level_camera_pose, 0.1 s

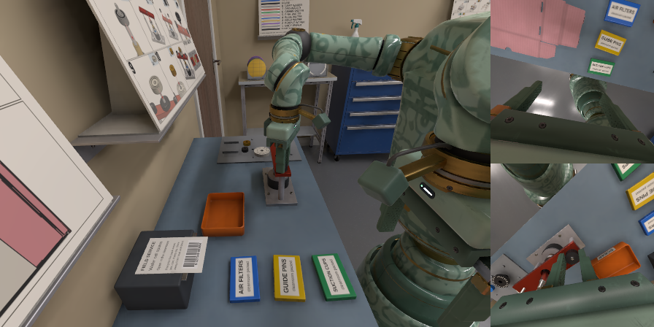R 80 314 494, 0 100 0, -43 0 -90, 25. L 184 246 168, 0 100 0, -1 0 100, 110. Base. Camera 434, -2 53 85, 100 4 0
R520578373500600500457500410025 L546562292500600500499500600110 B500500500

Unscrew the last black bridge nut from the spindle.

R520578374499600500508500400000
